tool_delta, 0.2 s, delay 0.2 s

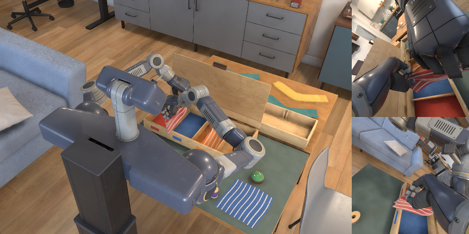R -38 1017 1161, -14 99 9, -75 -17 64, 0, tips 16 42 122, 21 56 125, 4 56 125, -13 52 122, -28 54 109. L 31 1018 1268, 11 99 6, -94 9 33, 0, tips 16 -42 122, 21 -56 125, 4 -56 124, -12 -52 122, -27 -55 110. Base. Camera 1207, 0 66 75, 100 0 0

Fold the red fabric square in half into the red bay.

R466540508497500503500t500505498i499496498m500499500r500500500l500501500 L456526504502498498500t500495498i500504499m500501500r500500500l500500500 B500500500
